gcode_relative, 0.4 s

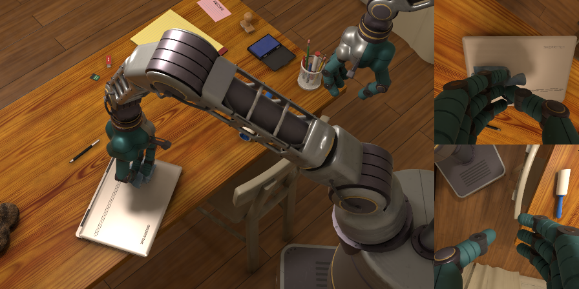R 498 137 276, 1 3 -100, 45 89 3, 46, tips 0 -38 232, 37 35 235, 0 36 234, -37 35 234. L 262 770 113, -7 2 -100, -97 25 7, 0, tips 0 11 229, 37 -11 232, 0 -16 234, -37 -10 232. Camera -635 497 1679, 54 2 -84, 6 -100 2

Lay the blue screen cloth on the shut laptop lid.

T1 G91 G1 X0.0 Y0.0 Z0.0 A0.0 B0.0 C0.0 S45.3
T2 G91 G1 X-26.1 Y7.4 Z-23.2 A0.5 B2.5 C0.0 S0.4
